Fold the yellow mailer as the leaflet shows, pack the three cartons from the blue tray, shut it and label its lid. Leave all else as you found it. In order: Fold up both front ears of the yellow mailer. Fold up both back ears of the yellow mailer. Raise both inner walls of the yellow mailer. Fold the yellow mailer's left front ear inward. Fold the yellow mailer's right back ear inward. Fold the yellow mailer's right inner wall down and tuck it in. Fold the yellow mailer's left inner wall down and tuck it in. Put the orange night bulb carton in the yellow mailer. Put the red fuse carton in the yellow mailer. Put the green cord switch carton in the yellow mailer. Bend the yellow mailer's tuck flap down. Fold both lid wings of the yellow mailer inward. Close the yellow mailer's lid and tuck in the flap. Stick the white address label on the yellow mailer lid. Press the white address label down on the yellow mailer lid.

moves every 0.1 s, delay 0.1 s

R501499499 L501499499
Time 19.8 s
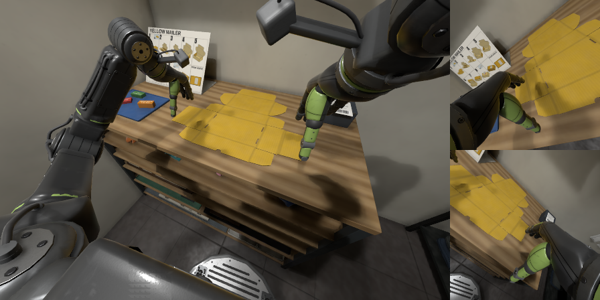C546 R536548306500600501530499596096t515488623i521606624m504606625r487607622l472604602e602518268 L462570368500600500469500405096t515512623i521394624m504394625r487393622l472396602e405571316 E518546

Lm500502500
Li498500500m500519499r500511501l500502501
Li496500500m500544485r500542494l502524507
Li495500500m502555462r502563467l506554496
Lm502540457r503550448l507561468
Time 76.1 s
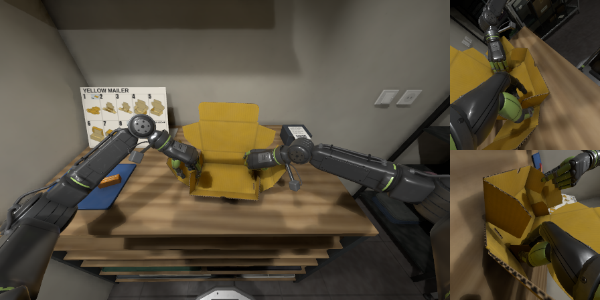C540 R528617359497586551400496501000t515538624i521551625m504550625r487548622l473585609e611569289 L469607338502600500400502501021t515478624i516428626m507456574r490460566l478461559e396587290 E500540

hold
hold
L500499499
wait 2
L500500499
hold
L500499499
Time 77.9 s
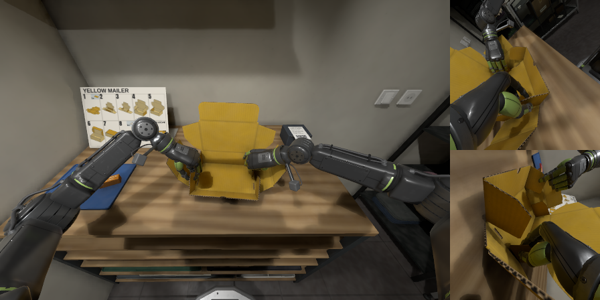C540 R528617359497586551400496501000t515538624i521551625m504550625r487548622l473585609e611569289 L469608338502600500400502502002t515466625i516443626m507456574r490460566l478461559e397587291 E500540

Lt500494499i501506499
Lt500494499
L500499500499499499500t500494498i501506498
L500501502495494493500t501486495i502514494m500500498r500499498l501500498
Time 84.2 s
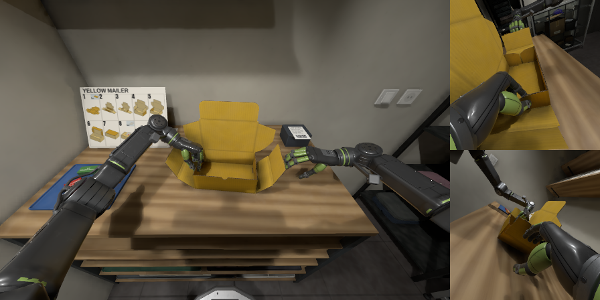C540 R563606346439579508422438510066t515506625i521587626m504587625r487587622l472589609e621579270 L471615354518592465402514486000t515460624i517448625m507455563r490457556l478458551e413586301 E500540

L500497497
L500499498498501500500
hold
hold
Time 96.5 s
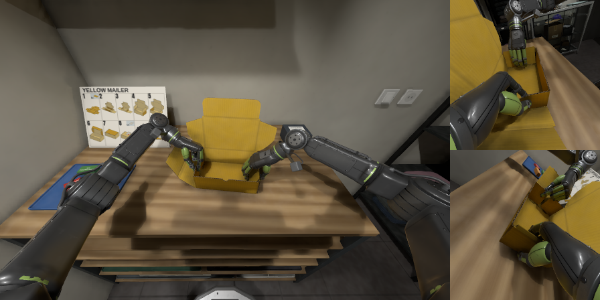C540 R530621349498600500401498513031t516536624i521582625m504582625r488582622l474587609e604575293 L471613353517589457402512485000t516460624i517448626m507455563r490457556l478458551e416584303 E500540

Rt501502500r500494500l500494500
Rr500494500l500492500
Ri500497500r500494500l499494500
Ri500494500m500497500r500494499l500492500
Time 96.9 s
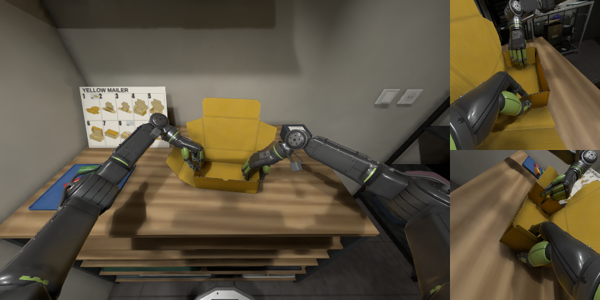C540 R530622349498600500401498513031t517536624i521582625m504582625r487579622l473579610e604575292 L471613353517588457402512485000t516460624i517448626m507455563r490457556l478458551e416584303 E500540

R501499499t500503499i500492500m500494500r500494499
Ri500492500m500491500r500494499
R501499499i500493500m500492500
Ri500493500
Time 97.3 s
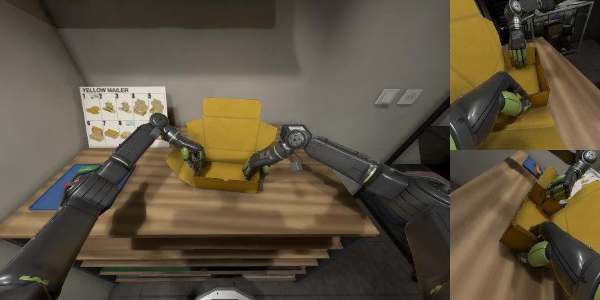C540 R530622349498600500401498513025t517536624i521576626m504576626r487575622l474573609e604575292 L471613353517588457402512485000t516460624i517448626m507455563r490457556l478458551e416584303 E500540

Rt501504498m500494499
Rt499506498i499493499m500496499l499497500
Rt501521492i499487497m500493498r500497500
Rt503534483i499480494m501489497r500496499
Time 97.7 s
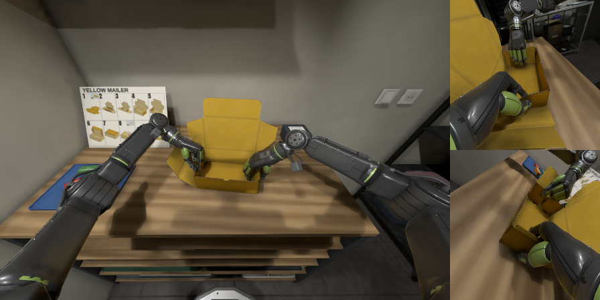C540 R530622349498600500401498513021t516537624i521572626m504573626r487573621l473571609e605575292 L471614353517588457402512485000t516460624i517448626m507455563r490457556l478458551e416584303 E500540

Rt505537479i499478493m501488496r501495499
Rt504535480i499478493m500489496r501494499l500498500
Rt503527484i499479493m500489496r501494499
Rr500494499
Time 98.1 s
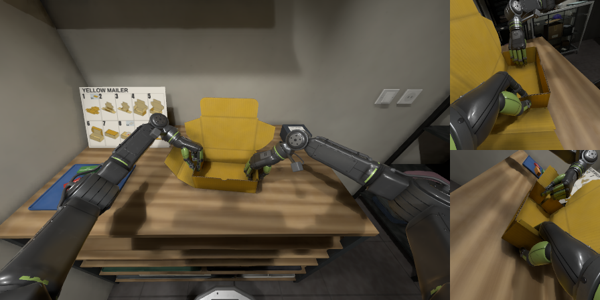C540 R530622349498600500401498513008t516546621i520568625m504569625r488570621l472570610e605575292 L471613353517589457402511485000t515460624i517448626m507455563r490457556l478458551e416584303 E500540

Rt504527484i500480493l500497499
Rr500495499
hold
hold
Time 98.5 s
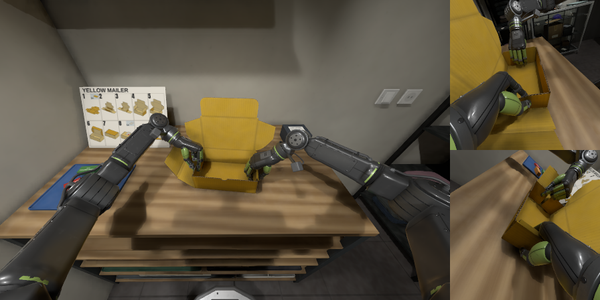C540 R530622349498600500401498513007t516545621i521567625m504568624r488568621l472568609e605575292 L471613353517589457402512485000t515460624i517448626m507455563r490457556l478458551e416584303 E500540

R499498499502500506500
R501498499502500512500
R503498499502501515500t504526485m500492497r500494499
R503497500503502515500 Lt507480492i505523488
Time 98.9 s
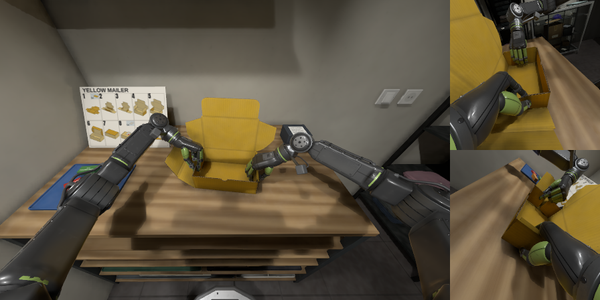C540 R531622349488599501401488511006t517545621i521566625m504566624r488567621l472568609e606578290 L471613353517589457402512485000t515460624i517448626m507455563r490457556l478458551e416584303 E500540

R503496500502502510500t503530483i499484494m500495498
R501496501501503506500t503531482i499486495m500497499l501498500
hold
Rt503532481
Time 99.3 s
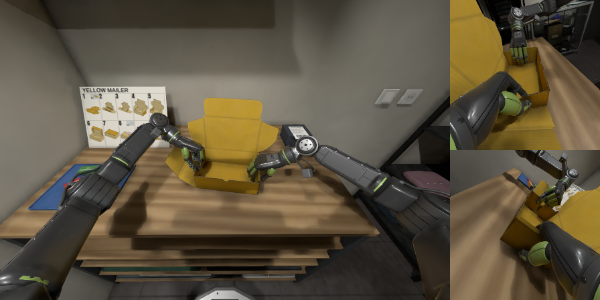C540 R531622348480598502403479510007t518542622i521564624m504565624r487564621l473569609e608581287 L471613353517589457402512485000t516460624i517449625m507455563r490457556l478458551e416584303 E500540

Rl500498500
hold
Rr500497499
Rt502532482
R499496502501503504500t501525487i500489496m500498499l500498500
R497496502500503498500t500509497i500496499m500499500r500499500l500499500
R495496502499503493500t500499500i500501500m500501500r500501500l500501500
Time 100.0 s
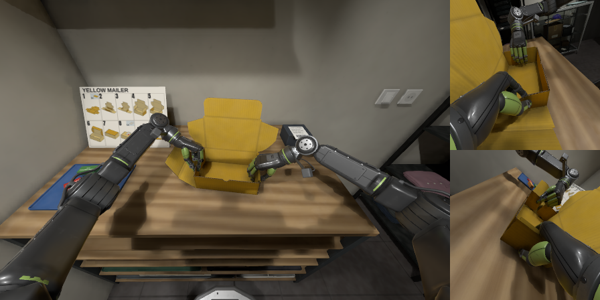C540 R531622349481598502402481510007t517542622i521564624m504565624r487565621l473570608e608580287 L471614353517589457402511485000t516460624i517449625m507455563r490457556l478458551e416584303 E500540

R494497501499503490500t500497500i500503500m500503500r500503500l500504500
R494498499499502488500t500497500i500504500m500504500r500504500
R496498499499501492500t500499499l500501500
Rt501501499l500497500
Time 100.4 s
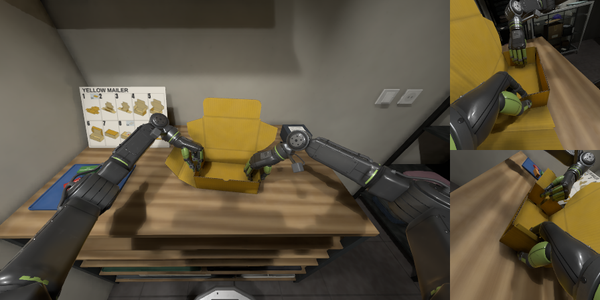C540 R530622349498600500401498513019t517535624i521569625m504569624r487569621l473573609e605576292 L471614353517588457402512485000t517461624i517449625m507455563r490457556l478458551e416584303 E500540

Rl500497500
Rt501503499
Rt498495501i500503501m500497501r500496500l500495501
hold
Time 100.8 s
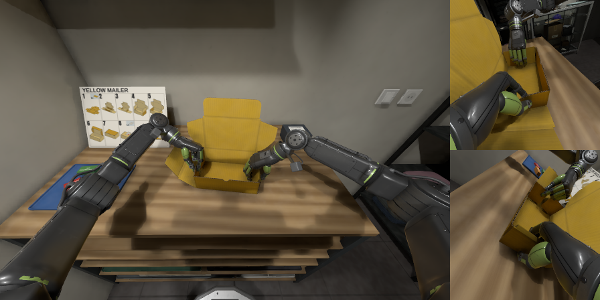C540 R530622349498600500401498513020t517535623i521570625m504570624r487570621l473570609e604576292 L471614353517588457402511485000t517461624i517449625m507455563r490457556l478458551e416584303 E500540

Rt498496501i500501501m500501501r501500500l500499500 Lt504479492
Rt501514496i500491498m501499499r501498500
Rt503530487i500483495m501494497r501496499
Rt505537480i499479493m501490496r500495499
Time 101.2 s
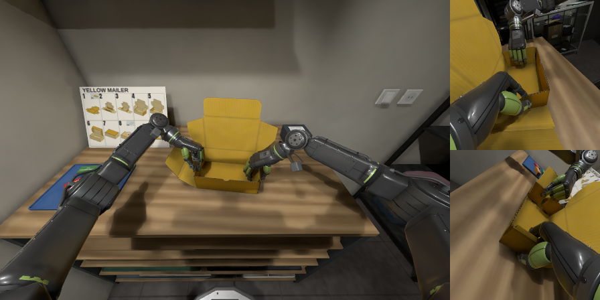C540 R530622349498600500401498513013t516538622i521566624m504567624r488567621l473568609e605576292 L471613353517588457402511485000t516461624i517449625m507455563r490457556l478458551e416584303 E500540

Rt504531483i499483494m500492497r500494498
Rt503526486i499483494m500492497r500494498l499498500
R498498500500500501500t503524487i500483494m500492497r500494498
R500498499501500506500t504525487i500482494m500491498l500497500
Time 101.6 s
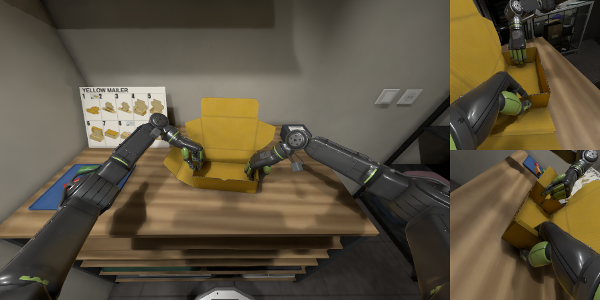C540 R530622349498600500401498513004t516545620i520563624m504564623r488564621l472567609e604576292 L471613353517589457402511485000t515460624i517449625m507455563r490457556l478458551e416584303 E500540

R502499499502500512500t504526486e509507489
R503499499502500515500t504527485i499482493m500491497
R504498500503501514500r501495499l500498500
R503497500502502510500t503529484l500498500
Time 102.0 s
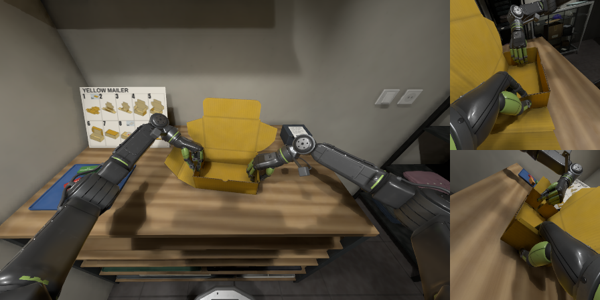C540 R531622349481598502403481511003t517542622i520560624m504561624r488561620l472567609e608580287 L471614353517588457402512484000t515460624i517448625m507455563r490457556l478458551e416584303 E500540

R501497501t503531483i500485494m500495498
Rt503531482i500486494
hold
hold
R500499500496505504500t502528485i500488495m501496498r500498500 L501502497t506476489i506527486
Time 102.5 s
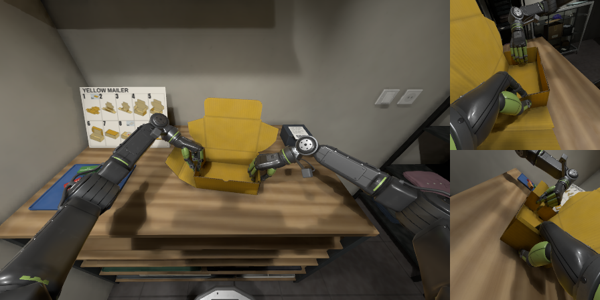C540 R531622349480598502403479510003t517542622i520560624m504561624r488561620l472567609e608580287 L471614353517588457402511485000t516460624i517448625m507455563r490457556l478458551e416584303 E500540

R501501499491506504500t501525487i500489496m501497498 L502502497t506475488i506528485
R502503498488506504500t501524489i500491497m500498499l499498500 L503502496
R503506497488506503500t502523489i500492497m500499499 L503503497
R503508498490505503500t505524489i500495498l498498500 L502503498
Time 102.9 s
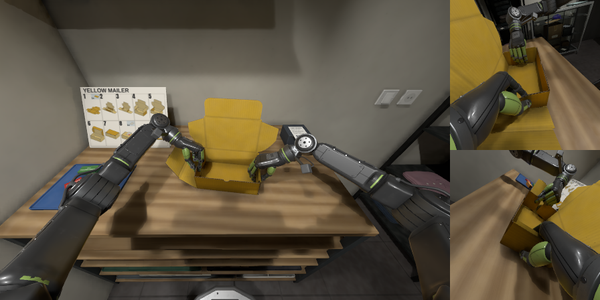C540 R531622348480598493403481515005t512539623i520558623m504560623r488560621l473568609e607580289 L472614353517588457402512485000t516460624i517448625m507455563r490457556l478458551e417584304 E500540

Rt507525488m500501500l498498500
Rt508525489i500496499 L502502499
Rt508524489i500497499m500499500r500499500l498498500
hold
R503509499492504503500t508520492i500499499m500499500l498498500
